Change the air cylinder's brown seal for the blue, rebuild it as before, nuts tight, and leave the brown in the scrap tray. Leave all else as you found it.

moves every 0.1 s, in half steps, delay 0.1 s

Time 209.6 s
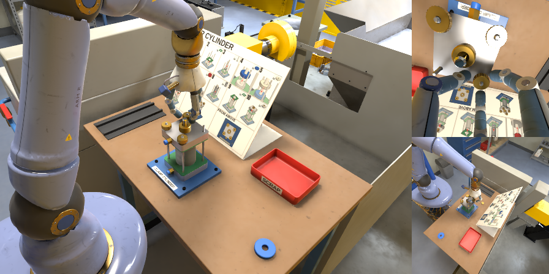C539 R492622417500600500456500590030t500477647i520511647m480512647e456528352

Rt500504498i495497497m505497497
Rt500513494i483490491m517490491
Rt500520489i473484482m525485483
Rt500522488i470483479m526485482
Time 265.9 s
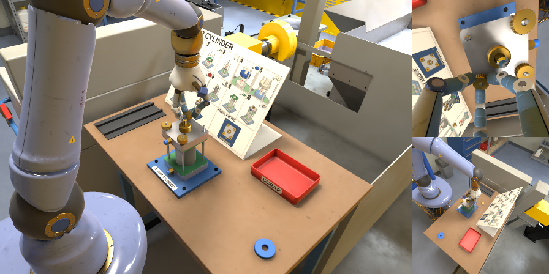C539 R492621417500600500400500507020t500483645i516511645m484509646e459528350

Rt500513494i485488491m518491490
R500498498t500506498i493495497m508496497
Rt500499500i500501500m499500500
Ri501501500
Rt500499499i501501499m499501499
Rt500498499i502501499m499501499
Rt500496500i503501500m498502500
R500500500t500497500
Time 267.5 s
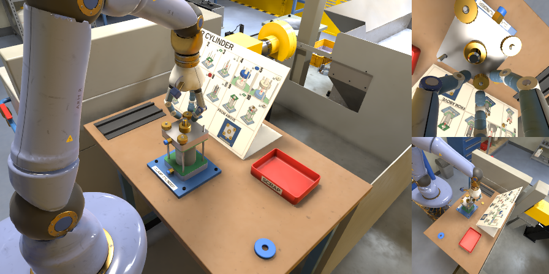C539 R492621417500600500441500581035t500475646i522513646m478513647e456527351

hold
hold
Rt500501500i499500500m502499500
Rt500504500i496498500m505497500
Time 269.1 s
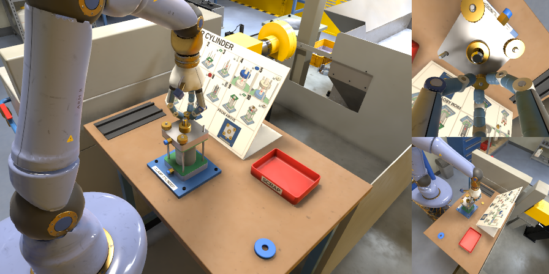C539 R492621417500600500413500549019t500484644i516509645m484507645e457528350

R500496498500412500500i466480472
R500496498500442500500
R500496498500478500500
Ri466481472
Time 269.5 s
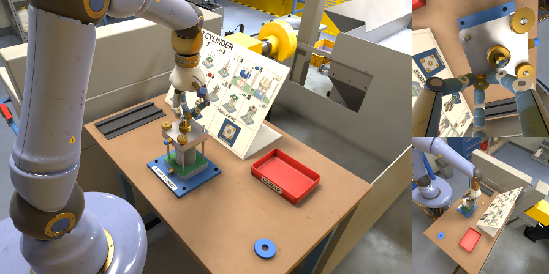C539 R492621417500600500400500507019t500484644i516509645m484507645e459528350

hold
Rt500521488i470483477m532485476
Rt500509496i486492493m515493492
Rt500499500i500500501m500500501
Rt500499500i501500500m499500500
R500498498t500499499i501500499m499500499
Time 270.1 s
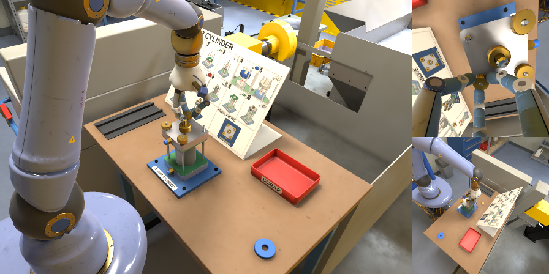C539 R492621417500600500400500507023t500481644i517510646m482508647e458528349

Rt500499500i502501499m500501499
Rt500498500m500501499
hold
R500500500500502500500t500499500
R500500500500532500500t500501499
R498500500500568500500t500501500
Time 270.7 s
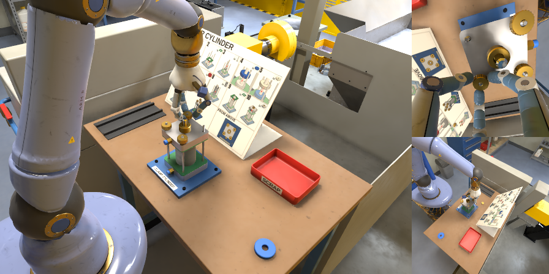C539 R492621417500600500401500511027t500479644i519511645m480509646e458528350

R498498500500588500500t500501500
R500498500500594500500m500499500
R502500500500592500500
R500500500500588500500
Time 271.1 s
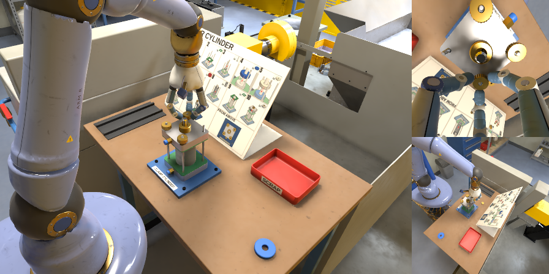C539 R491621417500600500428500570026t500480644i519511645m480509645e457527350

R500500500500558500500i501500500m499501500
R500500500500522500500
hold
hold
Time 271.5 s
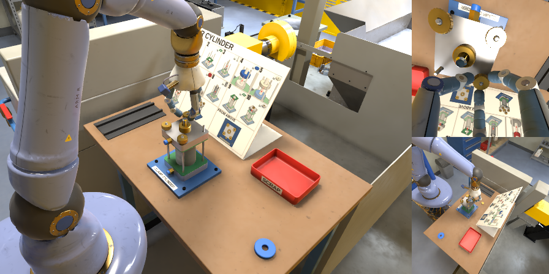C539 R491621417500600500457500590027t500480644i520511645m480510645e456527351

Rt500494503i498499501m503501501
hold
Rm503500501
Rt500503499i497499499m503498499
Rt500516494i483491491m517490491
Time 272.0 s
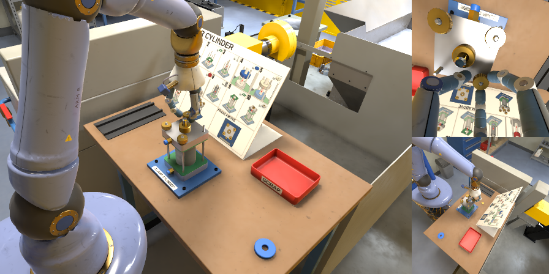C539 R491621417500600500456500590029t500475647i518510646m482510647e456527351

Rt500528485i469482477m531482476
Rt500532479i461478465m539478464
Rt500529481i464479468m537479467
R500496500500486500500t500528482i465480469m535479468
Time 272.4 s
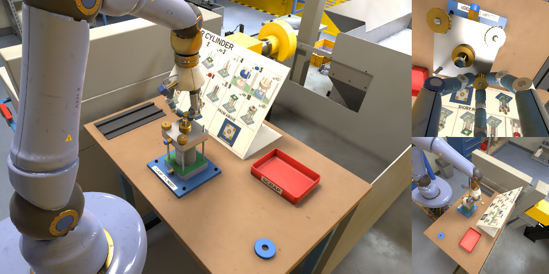C539 R491621417500600500456500590019t500483644i515508645m485510645e456527351

R502496500500450500500t500527483m535478469
R502496500500420500500t500524486i468483475m531480474
R500496500500408500500t500521488i471484479m529481478
R500496500500406500500t500524485i468482474m532480473
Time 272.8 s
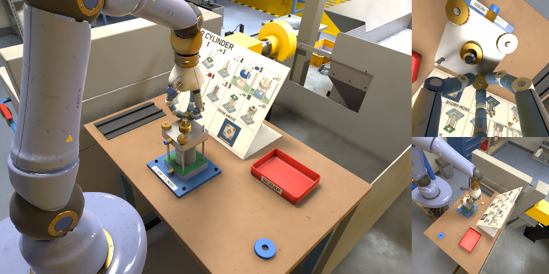C539 R491621417500600500423500564019t500482644i515509645m485510645e457528350

R500496498500408500500t500527483i465481470m535478469
R502498498500424500500
R500498498500460500500
hold
